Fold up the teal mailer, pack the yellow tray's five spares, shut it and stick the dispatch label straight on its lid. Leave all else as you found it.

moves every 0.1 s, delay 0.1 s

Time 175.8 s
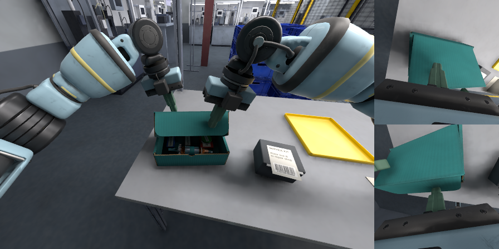C541 R518562317474597499597526502000e599530285 L489563338526597501597474502000e419540293 E500541

R501524494e507508498 L501510486e491506498
R501524496 L500511487e489505497
R502523496 L500512488
R503521497 L501512489
R503514500 L501508494
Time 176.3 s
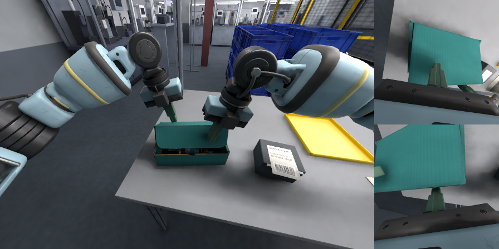C541 R518573313474597499597526502000e603535285 L489568331526597501597474502000e414543292 E500541

L500503498
hold
hold
R499503504 L500503498
R499506505 L500505495500499500500
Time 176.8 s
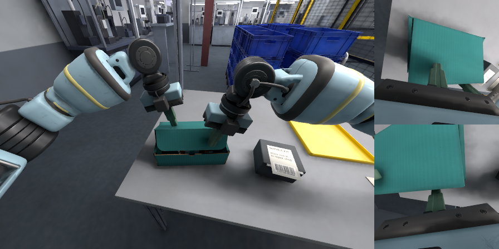C541 R518576312474597499597526502000e603536284 L489570329526597501597474502000e413545292 E500541

R499510503 L501506494
R500512501 L501507493
R501514499 L501509494499500500500
R501514498 L501510495
R501509499 L501508496
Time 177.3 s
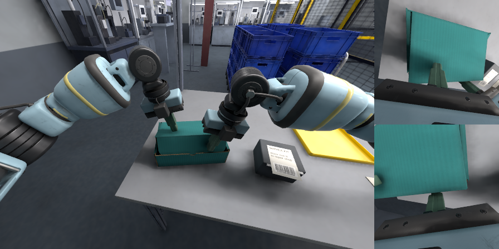C541 R518582312474597499597526501000e604539284 L490573326526597501597474503000e412547291 E500541

R503502498500499500500 L501507497
R513491490500499498500 L501507497
R526482482500500496500 L500508497
R539477483500500494500 L500511496
R548477489500500493500e528484478 L499514495
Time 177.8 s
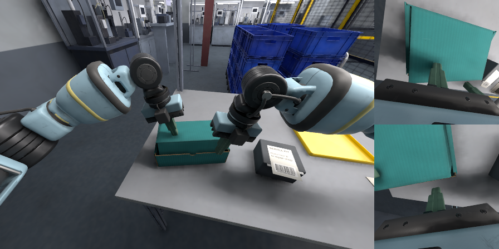C541 R529577306479598499598521502000e611537279 L490578324526597501597474503000e410550290 E500541

R552480494500500492500e528486476 L499516495
R553483497500500492500e527492475 L499516495
R554484502500500492500e524495476 L499514496
R554484505500500492500e520493477 L499512497
R555484506500500492500 L499508498
